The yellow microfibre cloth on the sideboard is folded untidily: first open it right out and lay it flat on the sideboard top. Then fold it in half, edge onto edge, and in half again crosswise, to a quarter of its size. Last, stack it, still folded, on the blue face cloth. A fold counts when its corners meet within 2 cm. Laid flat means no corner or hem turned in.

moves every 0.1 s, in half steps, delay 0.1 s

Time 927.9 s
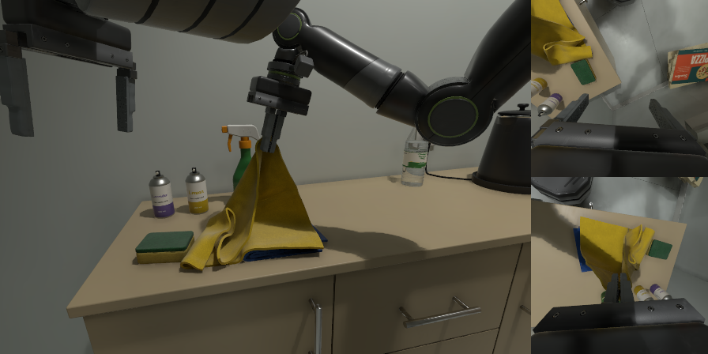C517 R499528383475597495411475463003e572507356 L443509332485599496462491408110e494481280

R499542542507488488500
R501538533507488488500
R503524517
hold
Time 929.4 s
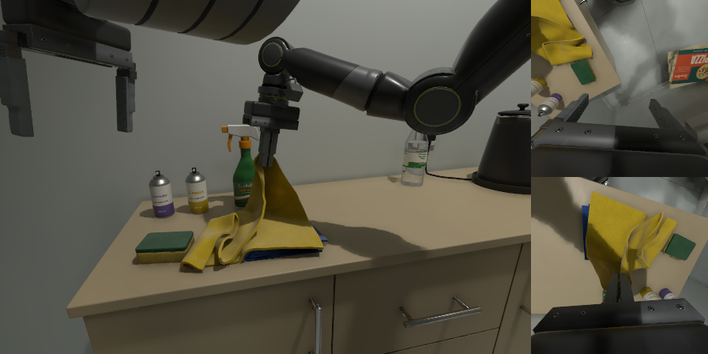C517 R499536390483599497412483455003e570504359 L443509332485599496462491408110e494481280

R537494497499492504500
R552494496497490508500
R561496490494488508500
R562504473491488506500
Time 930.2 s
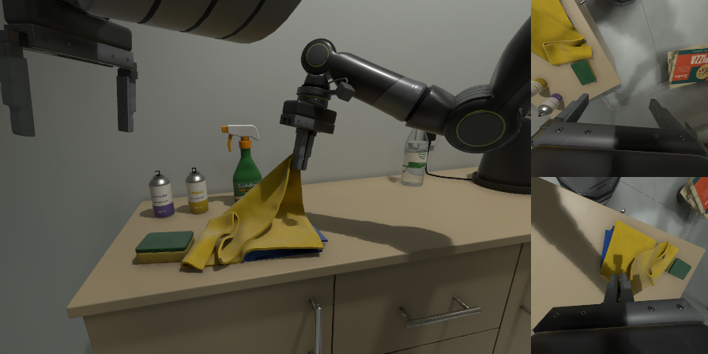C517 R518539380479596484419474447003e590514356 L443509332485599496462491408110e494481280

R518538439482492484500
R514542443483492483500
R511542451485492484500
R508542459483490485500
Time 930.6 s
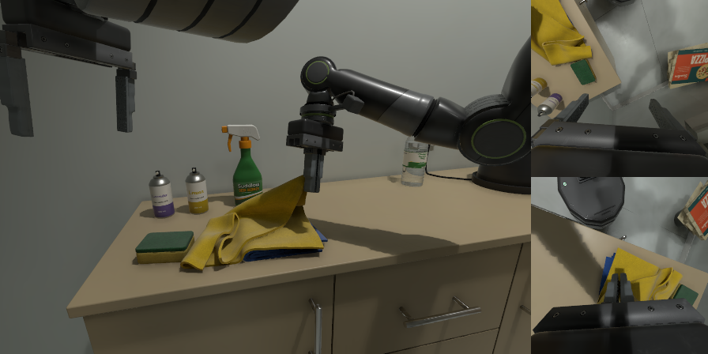C517 R521548368492595470420476445003e587516349 L443509332485599496462491408110e494481280

R504540464485490487500
R505538469488492486500
R504534474489494487500
R503528480493494490500
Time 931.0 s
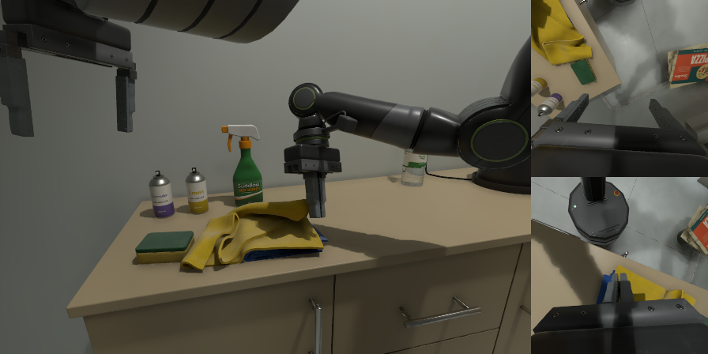C517 R523557361504591459421478443003e583516346 L443509332485599496462491408110e494481280

R501524486494496491500
R501524488496496492500
R503520490498496493500
R502510494498498496500
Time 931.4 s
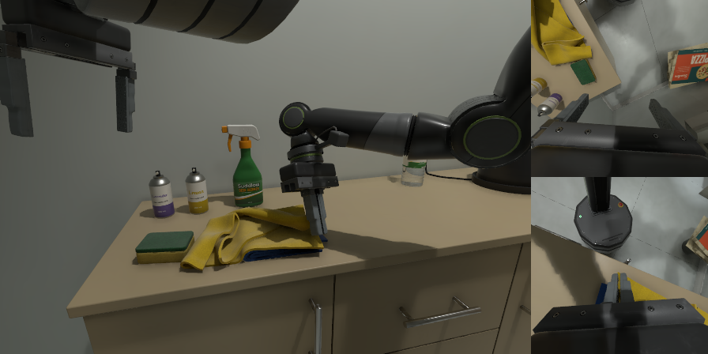C517 R523563358512589455422481441003e579515345 L443509332485599496462491408110e494481280

hold
hold
hold
hold
hold
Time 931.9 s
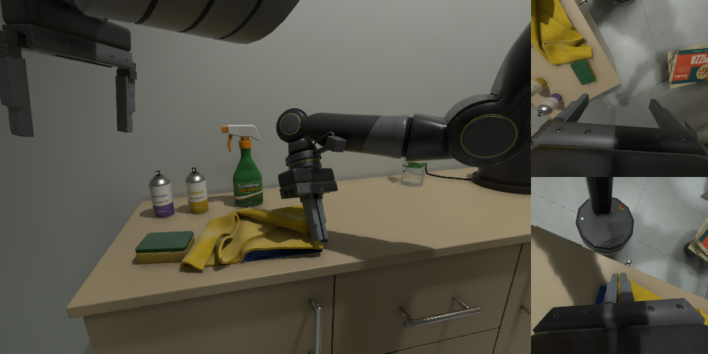C517 R523564358513588455422481441003e579514345 L443509332485599496462491408110e494481280

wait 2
R510500490
R516504482
R516504477
R514504481
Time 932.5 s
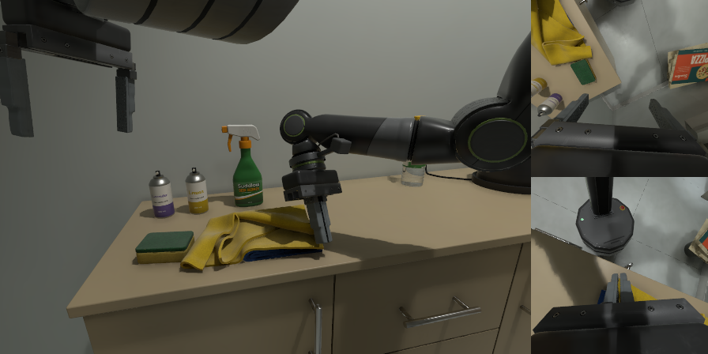C517 R525565355513588455422481441003e582516342 L443509332485599496462491408110e494481280

R508502489
hold
hold
R501498498500500500519
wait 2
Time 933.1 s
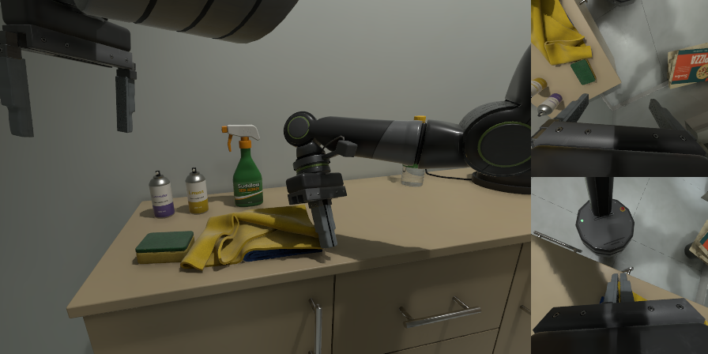C517 R526565353513588455422481441003e582517341 L443509332485599496462491408110e494481280

hold
hold
hold
hold
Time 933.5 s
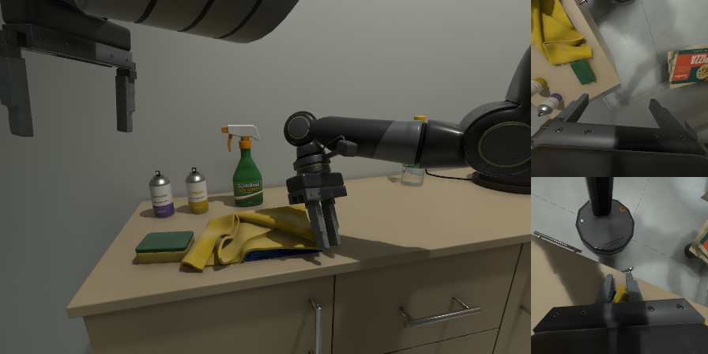C517 R526565353513588455422481441022e583517341 L443509332485599496462491408110e494481280

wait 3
R501496498
R500484500
R500480500
hold
R501498498
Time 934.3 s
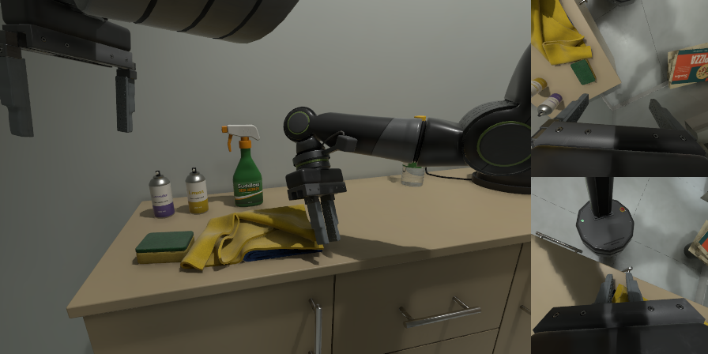C517 R526563354513588455422481441022e582517342 L443509332485599496462491408110e494481280

hold
hold
R500494500506502502500
R499488502515506503500
R498482503522510506500
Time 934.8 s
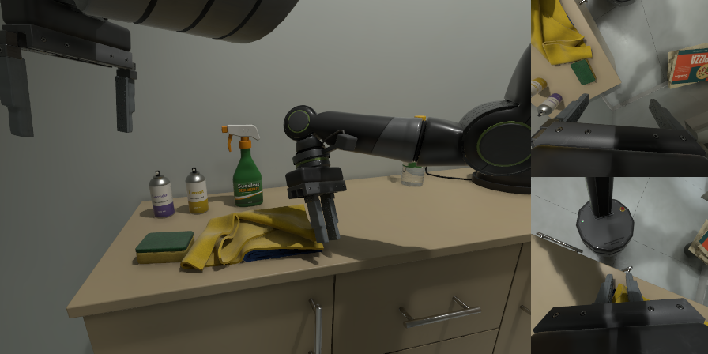C517 R526562354512590458421483441022e583518340 L443509332485599496462491408110e494481280

R498476506527512507500
R493470510526514504500
R485466517525518503500
R476466522522524501500
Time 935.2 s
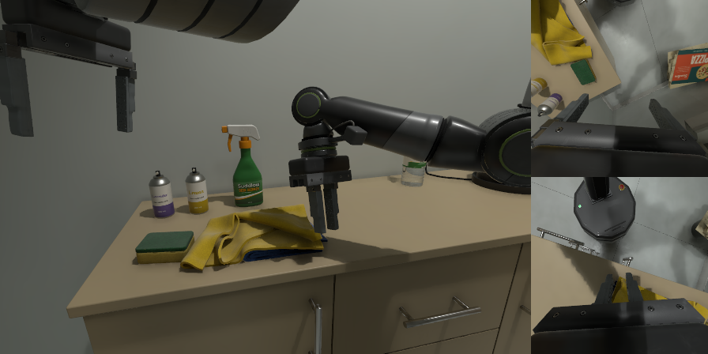C517 R524557356504597475416490447022e584519334 L443509332485599496462491408110e494481280

R469464529520528500500
R464462533518530499500
R462462535517530500500
R464464533517528500500
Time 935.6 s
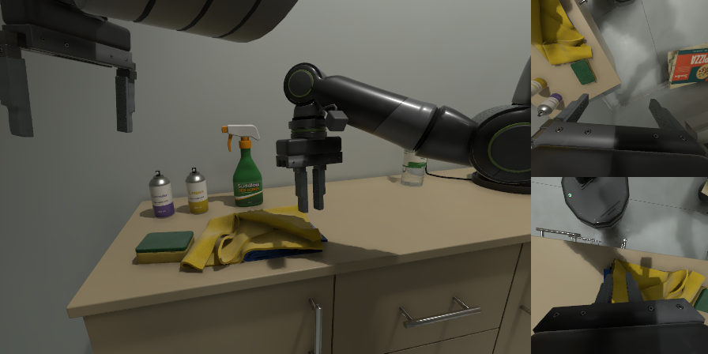C517 R517549364501599489406497466022e577516336 L443509332485599496462491408110e494481280

R469466529516526499500
R476474522513520499500
R485482514507514500500
R492490507504508501500
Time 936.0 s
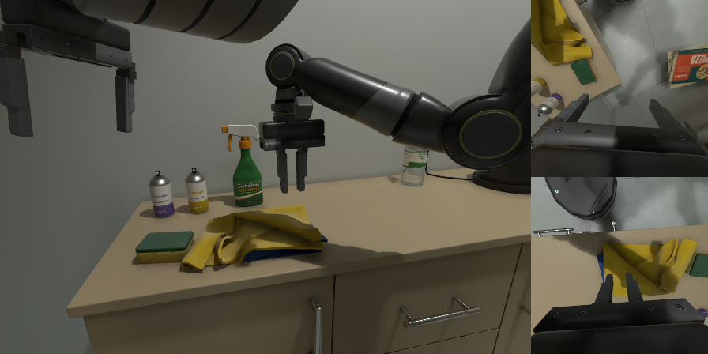C517 R510543370500600499402500483022e571513339 L443509332485599496462491408110e494481280

hold
hold
hold
R488502489500502500508
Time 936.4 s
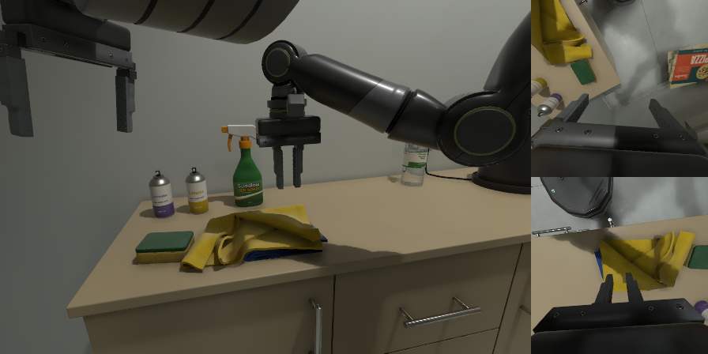C517 R510542370500600500401500485022e571513339 L443509332485599496462491408110e494481280

R470508480499504502500
R453514473499506504500
R441516465499508504500
R435518460499510504500
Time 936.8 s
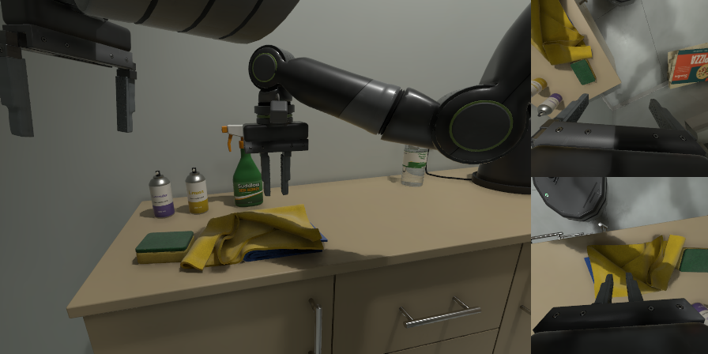C517 R500545365498600500401498490030e565510335 L443509332485599496462491408110e494481280

R432518461499510504500
R434522462500510507500
R439526465500508507500
R450532471499506504500
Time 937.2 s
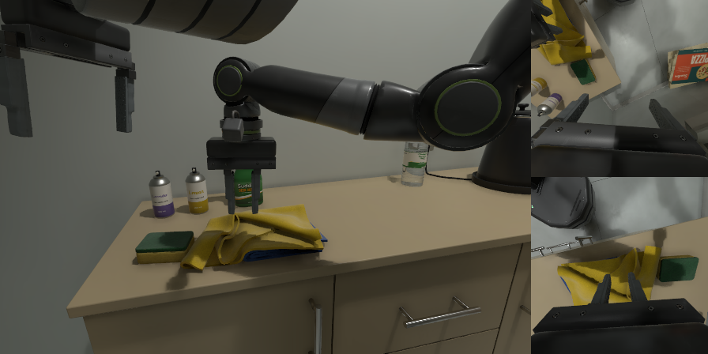C517 R485551357494600499400494497030e556505331 L443509332485599496462491408110e494481280

R460536476
R476534485500502503500
R488528493
R495514496
